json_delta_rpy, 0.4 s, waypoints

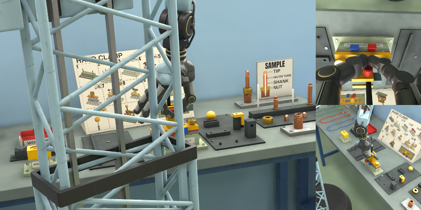R 215 -393 139, 18 -3 -98, 40 91 5, 0, tips 0 -11 176, 30 106 171, 0 6 178, -30 109 170. Camera -952 478 585, 79 -55 -28, -59 -81 -7

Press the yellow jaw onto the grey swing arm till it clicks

{"arm": {"position": {"x": -22.1, "y": -2.5, "z": 23.0}, "grip": 0.02, "thumb": {"thumb_x": 0.0, "thumb_y": -11.0, "thumb_z": -1.0}, "index": {"index_x": 0.0, "index_y": 11.1, "index_z": -7.6}, "middle": {"middle_x": 0.0, "middle_y": 11.0, "middle_z": -1.0}, "ring": {"ring_x": 0.0, "ring_y": 11.1, "ring_z": -8.8}}}
